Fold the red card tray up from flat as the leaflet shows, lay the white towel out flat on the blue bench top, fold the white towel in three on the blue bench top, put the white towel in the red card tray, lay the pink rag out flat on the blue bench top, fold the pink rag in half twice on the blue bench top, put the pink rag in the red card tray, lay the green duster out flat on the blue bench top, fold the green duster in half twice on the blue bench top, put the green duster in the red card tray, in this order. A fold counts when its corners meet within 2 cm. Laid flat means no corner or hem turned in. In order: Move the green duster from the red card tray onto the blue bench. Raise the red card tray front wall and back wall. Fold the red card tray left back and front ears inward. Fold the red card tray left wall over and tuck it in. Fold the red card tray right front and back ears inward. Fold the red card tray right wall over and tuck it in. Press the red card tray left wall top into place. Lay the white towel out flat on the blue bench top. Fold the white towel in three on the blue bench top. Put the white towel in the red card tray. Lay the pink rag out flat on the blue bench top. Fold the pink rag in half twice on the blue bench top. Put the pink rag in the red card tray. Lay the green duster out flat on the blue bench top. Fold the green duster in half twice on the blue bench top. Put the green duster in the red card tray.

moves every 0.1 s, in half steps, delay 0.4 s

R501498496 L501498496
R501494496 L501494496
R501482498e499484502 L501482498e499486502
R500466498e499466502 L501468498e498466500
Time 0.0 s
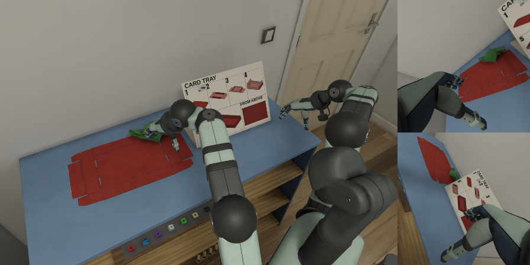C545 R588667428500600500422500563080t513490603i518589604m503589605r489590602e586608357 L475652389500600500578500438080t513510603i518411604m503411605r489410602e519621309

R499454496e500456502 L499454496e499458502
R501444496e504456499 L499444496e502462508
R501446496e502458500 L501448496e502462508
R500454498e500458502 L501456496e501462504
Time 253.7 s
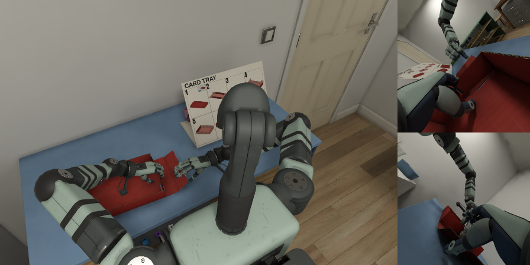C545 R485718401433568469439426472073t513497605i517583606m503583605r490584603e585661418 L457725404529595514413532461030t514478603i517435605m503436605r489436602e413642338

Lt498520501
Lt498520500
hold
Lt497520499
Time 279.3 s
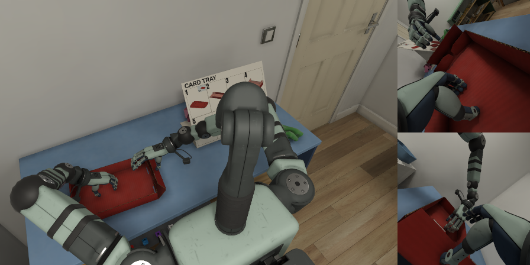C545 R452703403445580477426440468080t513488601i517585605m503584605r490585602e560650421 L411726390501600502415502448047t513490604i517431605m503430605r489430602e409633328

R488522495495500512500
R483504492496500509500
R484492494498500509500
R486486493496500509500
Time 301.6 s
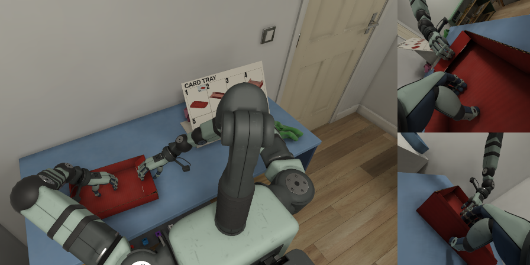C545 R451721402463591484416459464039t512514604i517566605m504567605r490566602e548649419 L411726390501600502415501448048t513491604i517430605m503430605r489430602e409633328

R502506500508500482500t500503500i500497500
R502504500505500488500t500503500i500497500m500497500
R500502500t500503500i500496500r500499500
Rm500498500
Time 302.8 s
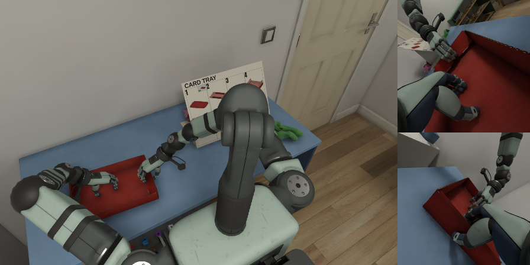C545 R452723403483598493410482461020t513525604i517558605m504559605r490559602e540641416 L411726390501600502415502448048t513491604i517430605m503430605r489430602e409633328

R500502500503500495500t500501500i500499500m499500500 Lt502495501
R500504500504500491500t500503500r500498500
R500504498505500488500t501510498i500495499m500498500r500494500
R500504498505500488500t502519493i500489497m501495498
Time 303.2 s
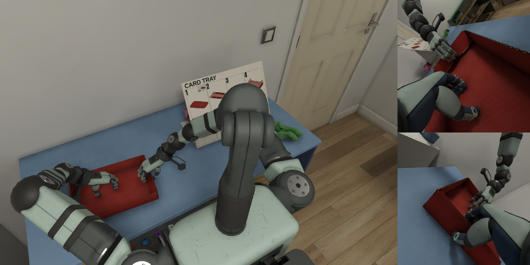C545 R452722403483598493410482461021t513524604i517557605m504558605r490559602e540641416 L411726390501600502415502448048t513491604i517430605m503430605r489430602e409633328

R500504500504500491500t503529486i500483494m501491497
R500504500502500493500t504532483i500482493m500491497r500494498
R498502499503500495500r500493498
R495500497501500496500t504527485i499483493m500493498r500495498 Lt502495500
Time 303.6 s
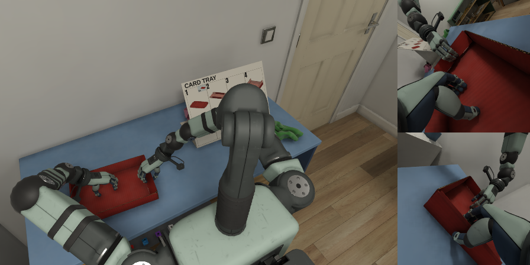C545 R452723403490599496409489460018t513526604i517556605m503557605r490556602e537638414 L411726390501600502415502448048t513491605i517430605m503430605r489430602e409633328

R495498497501500496500t504526486i498484493m500493498
R495498497503500495500i498483493m500493498r500496499
R497498497t504525486i499482492m500492497
R498498499501500498500t504525486
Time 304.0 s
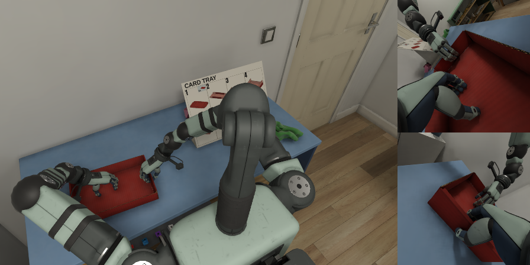C545 R453724403496600498408495460001t514536601i519549603m503551603r490551601e535637413 L411726390500600502415501448050t513493605i517430605m503430605r489430602e409633328

Rt504524487i502484493m501493497 Lt502494499
Rt504522489i503486494m501494498
Rt504520490i502487495m501495498
Rt502518491i498488495 Lt502494500
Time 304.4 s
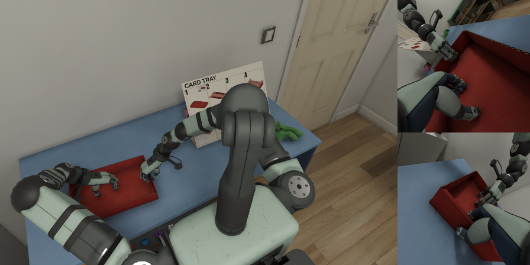C545 R453724403499600500408499460000t513536601i514549603m503549603r489550601e534636412 L411726390501600502415501448049t513492605i517430605m503430605r489430602e409633328

Rt502516493i500489496m500496498r501497499
Rt501514494i500490496r501498499
Rt501513495i500491497m500497499 L505510495t502493501
Rt501512495i500492497 L507490494
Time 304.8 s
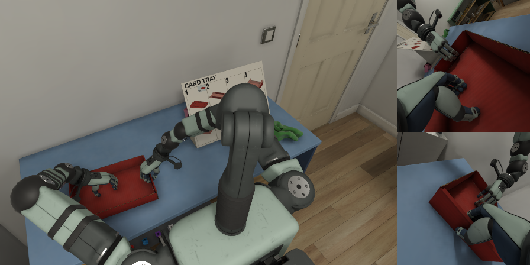C545 R453724403500600500408500460001t513536602i517549604m504549604r490550601e534636412 L411726390501600502415502448049t513492604i517430605m503430605r489430602e409633328

Rt501511495m500498499r500499500 L509470496
Ri500493497 L514454497t501500500
Rt501510496 L522452490501500496500t499505500i500499500m500499500r500499500
Rt501513495i499490496m500495498r500498499 L533458483501502487500t498509500i500496500m500496500r500496500
Rt501515494i499489496m500494498r500497499 L539466476501506479500t498504500i500499500m500499500r500499500
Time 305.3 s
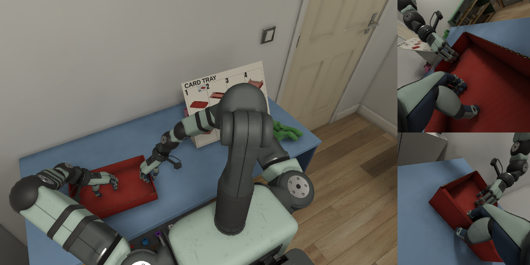C545 R453724403499600500408499460001t513535602i518549604m504550604r490550601e534636412 L411723390502600502415502447043t514486605i517430605m503430605r489430602e409631327

Ri499488496 L542468471500506475500t499505500i500497500m500497500r500496500
Rt501514494i499489496r500498499 L546470470500506475500r500498500
Rt501513495i499490496m501496498 L550472469500506475500t500506500i500495500m500495500r500495500
Rt501511496i500492497 L544474470500504477500t500508500i500492500m500492500r500493500e483512467
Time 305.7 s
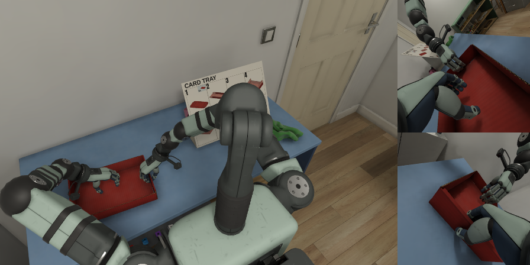C545 R453724403499600500408499460001t513535602i518549604m503550604r490550602e534636412 L418714386511599502414511449052t513492605i517428605m503428605r489428602e408626321

Rt501509497i500493497m500497499r500499500 L525486483r500493500
R502502500t500508498 L509496494
Rt500507498i500494498m500498499
Rt500506498i500495498 Lt500501500
